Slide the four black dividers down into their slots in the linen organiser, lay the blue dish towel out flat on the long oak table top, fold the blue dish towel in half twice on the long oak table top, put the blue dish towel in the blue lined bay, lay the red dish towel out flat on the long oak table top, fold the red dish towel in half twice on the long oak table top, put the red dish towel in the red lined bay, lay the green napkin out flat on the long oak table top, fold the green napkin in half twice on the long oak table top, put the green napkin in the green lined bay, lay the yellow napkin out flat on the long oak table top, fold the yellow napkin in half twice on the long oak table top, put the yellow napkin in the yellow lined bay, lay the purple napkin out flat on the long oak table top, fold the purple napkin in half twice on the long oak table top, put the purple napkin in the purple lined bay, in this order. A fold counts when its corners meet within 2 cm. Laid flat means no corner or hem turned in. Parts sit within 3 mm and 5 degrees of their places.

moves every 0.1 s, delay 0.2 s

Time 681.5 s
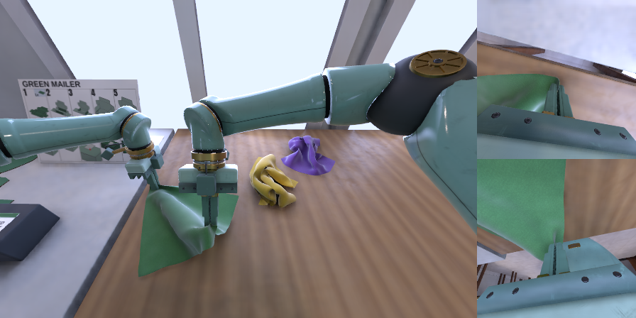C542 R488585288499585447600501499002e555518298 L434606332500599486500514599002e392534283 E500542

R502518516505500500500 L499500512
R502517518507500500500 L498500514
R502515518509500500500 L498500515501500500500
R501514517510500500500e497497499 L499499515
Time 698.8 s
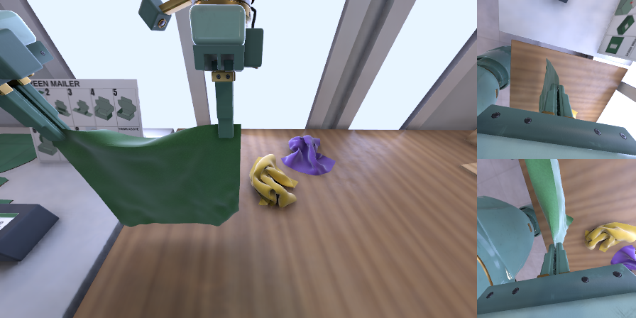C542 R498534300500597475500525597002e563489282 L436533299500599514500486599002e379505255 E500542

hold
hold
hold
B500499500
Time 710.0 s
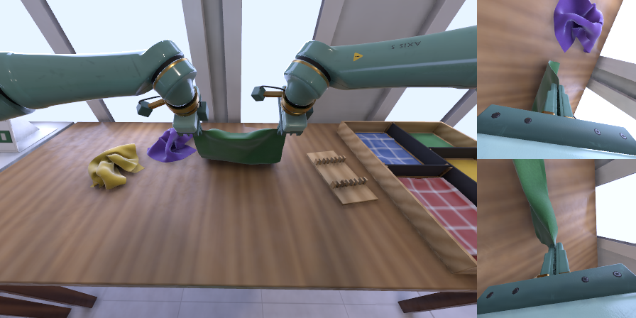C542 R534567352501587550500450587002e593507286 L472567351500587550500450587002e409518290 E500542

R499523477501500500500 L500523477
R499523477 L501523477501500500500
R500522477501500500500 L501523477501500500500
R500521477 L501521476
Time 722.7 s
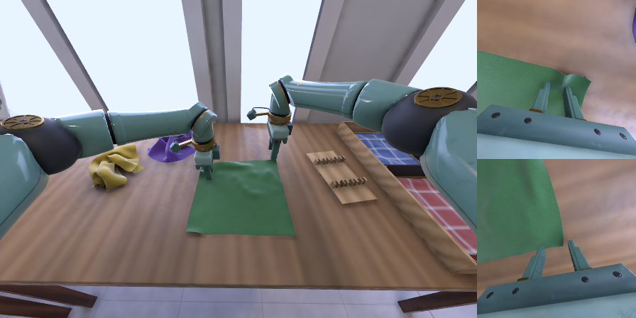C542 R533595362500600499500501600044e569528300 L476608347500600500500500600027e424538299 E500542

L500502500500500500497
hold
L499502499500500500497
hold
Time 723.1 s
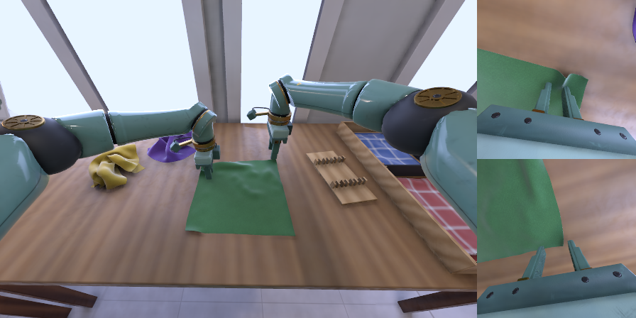C542 R533595362500600499500501600044e569528300 L476608347500600500500500600022e424538299 E500542

L500502500500500500497
hold
L500502500500501500497
hold
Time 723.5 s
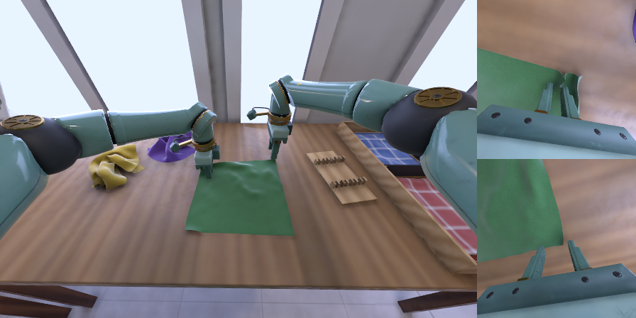C542 R533595362500600499500501600044e569528300 L476608347500600500500500600017e424538299 E500542

L499502500500500500497
hold
L500502500500500500497
hold
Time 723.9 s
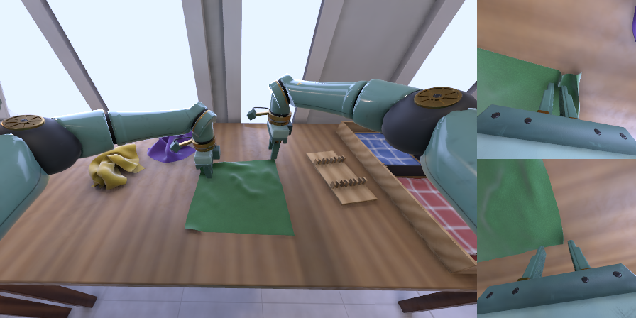C542 R533595362500600499500501600044e569528300 L476608347500600500500500600012e424538299 E500542

L500502499500500500497
hold
L499502499500500500497
hold
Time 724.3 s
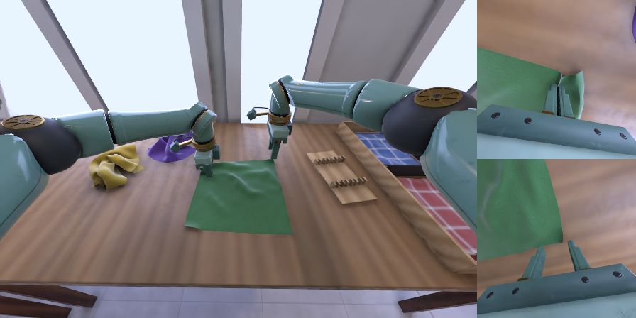C542 R533595362500600499500501600044e569528300 L476608347500600500500500600003e424538299 E500542

hold
L500502500
hold
L500502499500500500508
hold
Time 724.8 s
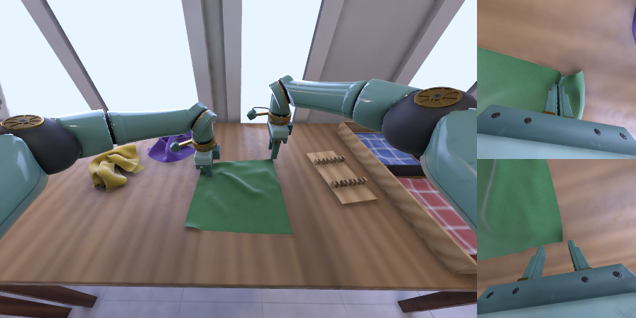C542 R533595362500600499500501600044e569528300 L476608347500600500500500600002e424538299 E500542

hold
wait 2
L500502500499500500490
hold
hold
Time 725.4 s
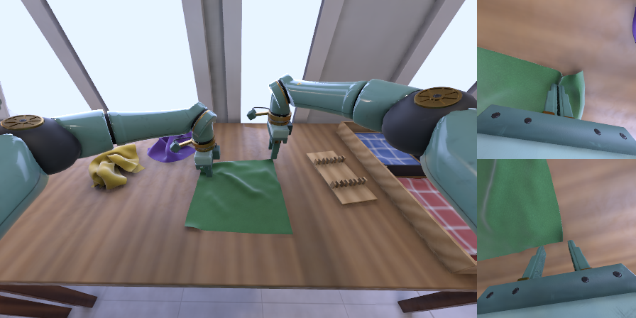C542 R533595362500600499500501600044e569528300 L476608347500600500500500600002e424538299 E500542

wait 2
L499499499503500500500
L499496498506500500500
L500490497510500500500
L500484496514500500500
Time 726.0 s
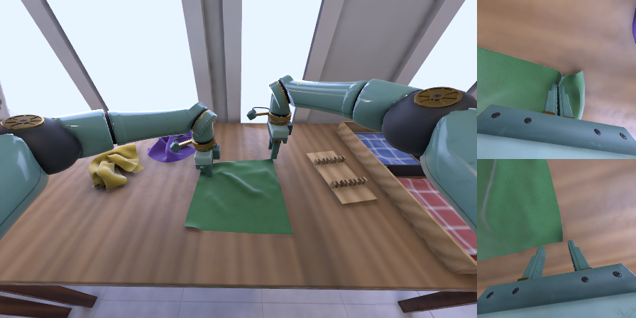C542 R533595362500600499500501600044e569528300 L476608347500600501500499600002e423538299 E500542

L499485495516500500500
L499488496517500500500
L500490497517500500500
L501489498517501500500
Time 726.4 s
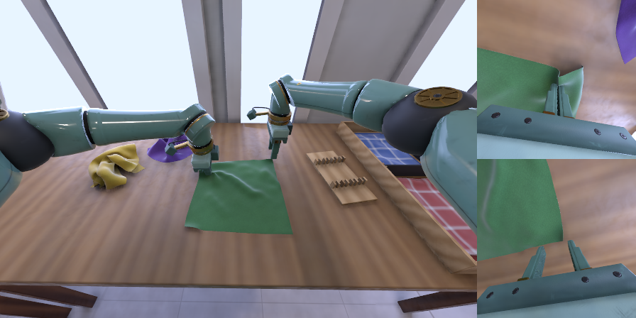C542 R533595362500600499500501600044e569528300 L476603346500598520500480598002e416534297 E500542

L500489497517500500500
L500490497515500500500
L500492498511500500500
L501495498507500500500
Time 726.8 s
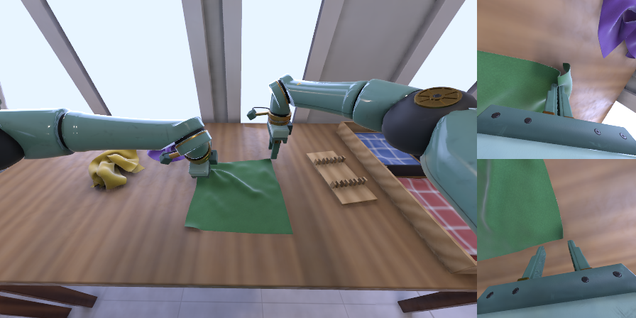C542 R533595362500600499500501600044e569528300 L476598345500589545500455589002e410532294 E500542

L501498499504500500500
L500499499
hold
hold
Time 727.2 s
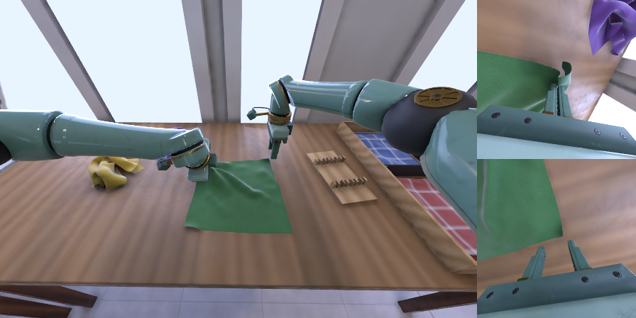C542 R533595362500600499500501600044e569528300 L476596344500583556500444583002e409531294 E500542

hold
L500499502
L500499504
L501499506
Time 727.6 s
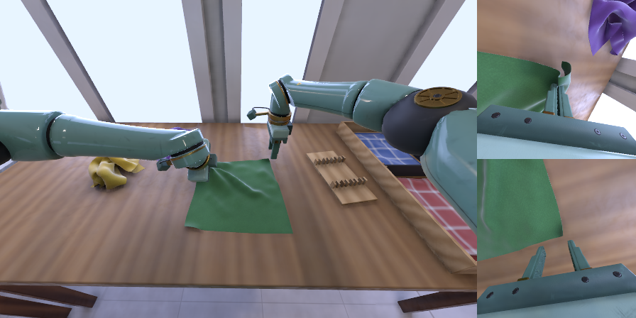C542 R533595362500600499500501600044e569528300 L476596344500583556500444583002e409531293 E500542

L502500506
L502506503
L501511498
L500512495497500500500
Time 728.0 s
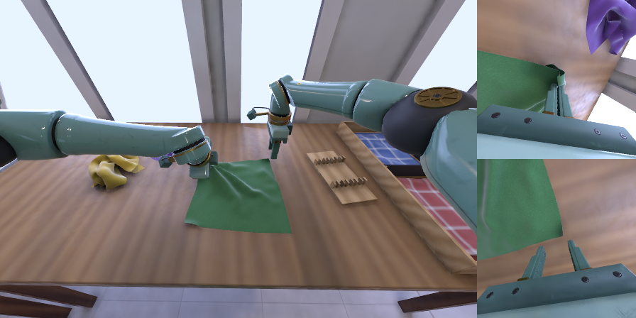C542 R533595362500600499500501600044e569528300 L476596347500583556500444583002e410531294 E500542

L499511494494500500500
L499512494490500500500
L499512493486500500500
L499509494485500500500
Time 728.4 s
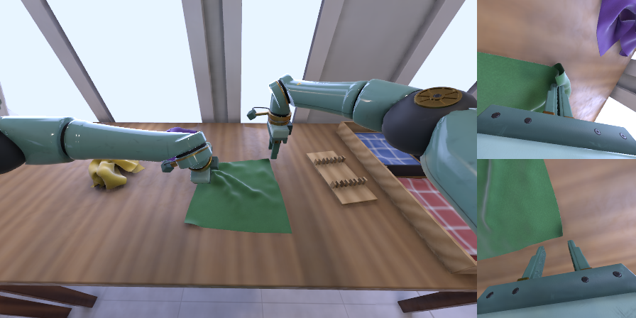C542 R533595362500600499500501600044e569528300 L476602345500587550500450587002e411534295 E500542

L499506496485500500500
L500504497485500500500
L501504498485500500500
L500504499485500500500
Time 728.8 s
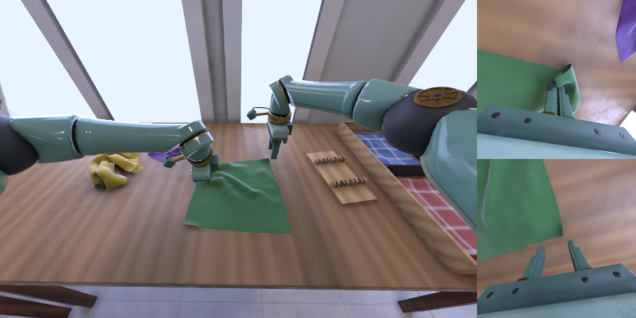C542 R533595362500600499500501600044e569528300 L476605343500595530500470595002e413535296 E500542

L500503498486500500500
L500502498490500499500
L501501499494500499500
L500500499497500500500
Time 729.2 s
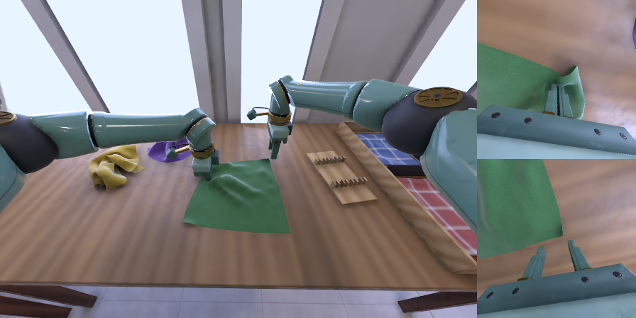C542 R533595362500600499500501600044e569528300 L476607343500600509500491600002e418536297 E500542

L500499499
hold
hold
L500499500500500500540
L500499500500500500540
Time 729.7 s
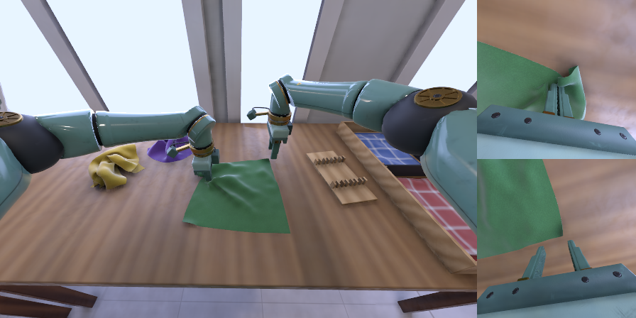C542 R533595362500600499500501600044e569528300 L476607342500600505500495600002e419536298 E500542

L500499499500500500531
hold
hold
hold
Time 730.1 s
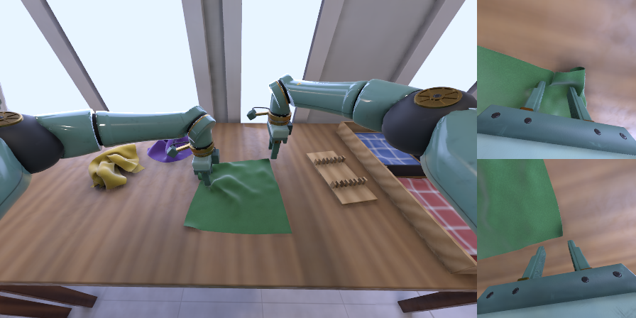C542 R533595362500600499500501600044e569528300 L476607342500600505500495600044e419536298 E500542

L500500500
hold
R500499494 L500498499
R500498487 L500495498
R499496477500501500500 L500491498499500500500
R499495467 L500489499498500500500
R499494461500501500500 L500487499498500500500
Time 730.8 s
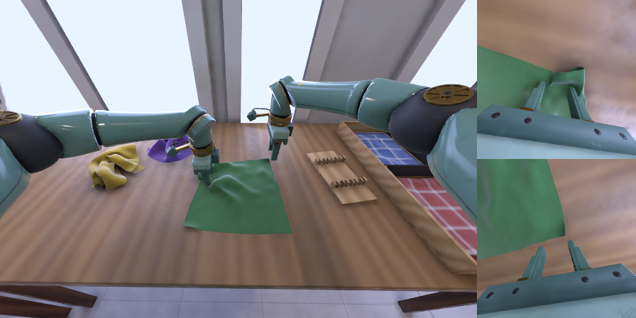C542 R533595359500600499500501600044e572527299 L476606342500600505500495600044e419536298 E500542

R499493459500501500500 L500487498498500500500
R499493458499502500500 L500488496498500500500
R500495458 L499489494
R500498460499501500500 L497490485499501500500
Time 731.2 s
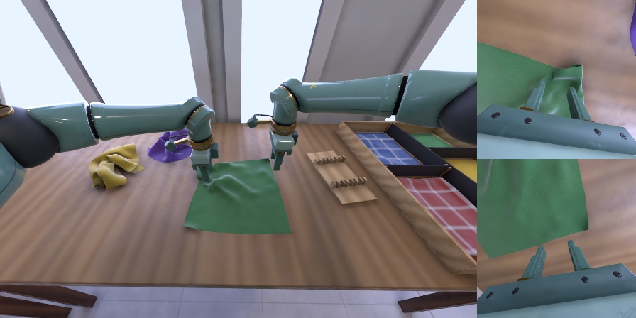C542 R532593344500600500502500600044e584521295 L476601342501600502500498600044e419533298 E500542

R500499462499501500500 L494490475499502500500
R499501464499501500500e512494493 L492493466499503500500
R498502465499501500500 L492496461499503501500
R499504465499502500500 L491497459500503501500
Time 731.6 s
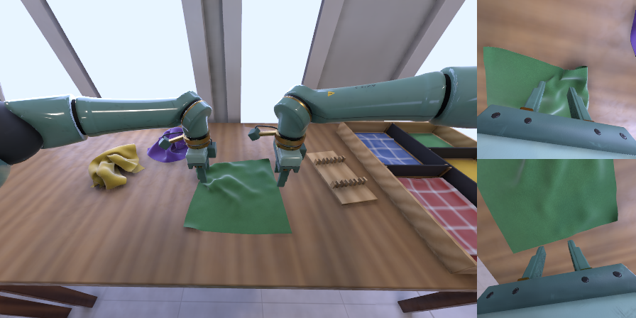C542 R532592327500600500504500600044e593517291 L475597336501600500502500600044e415530296 E500542

R499503465 L492497459500503500500
R498503465 L492497459499503500500
R498503468500501500500 L492497462499503500500
R499503476 L494498471499503500500
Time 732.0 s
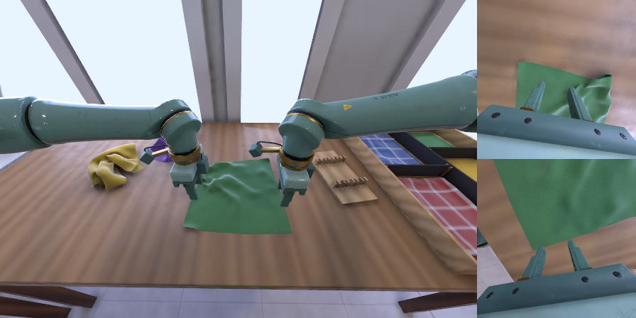C542 R532593312500600500506500600044e597515289 L471595318500600501507499600044e405528291 E500542

R499502483 L496498481
R500501491499500500500 L498499490
hold
hold
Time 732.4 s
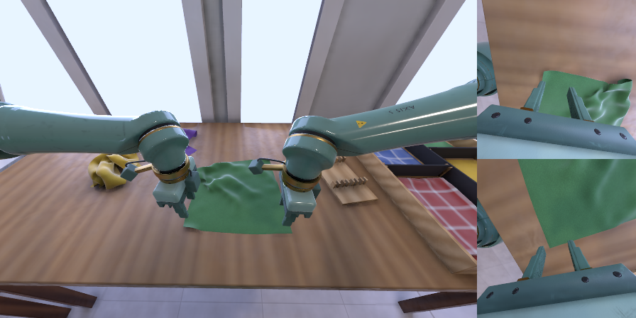C542 R531594301500600500507500600044e599516288 L469594306500600500510500599044e399527288 E500542

hold
R500503499 L501503498
R500508498500498500500 L502508497501501500500
R501515498501496500500 L504515494
